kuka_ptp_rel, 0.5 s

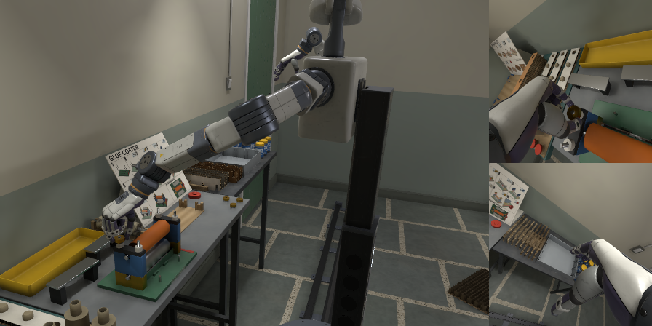R joints 2 70 52 131 87 -112 26, 340 -423 515, 0 0 -100, 100 0 0, 96, tips 15 -12 123, 21 106 124, 4 106 125, -13 107 122, -28 104 102. L joints 31 85 -61 88 43 -45 81, 459 635 160, 0 0 -100, -64 -77 0, 13, tips 17 -27 124, 15 -65 125, 7 -45 69, -10 -42 61, -22 -41 55. Torso joints 903. Base. Camera -241 1412 701, 37 -88 -30, -91 -40 4

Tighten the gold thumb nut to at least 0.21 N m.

R: PTP_REL {A1 0.02, A2 0.02, A3 0.02, A4 0.05, A5 0.04, A6 -0.02, A7 0.05}
L: PTP_REL {A1 -0.01, A2 0.02, A3 -0.01, A4 -0.01, A5 0.01, A6 0.05, A7 0.01}
L: GRIP(0.0)
L: SET_thumb({thumb_x -5.6, thumb_y -3.6, thumb_z 0.0})
L: SET_index({index_x 4.4, index_y 2.6, index_z -0.9})
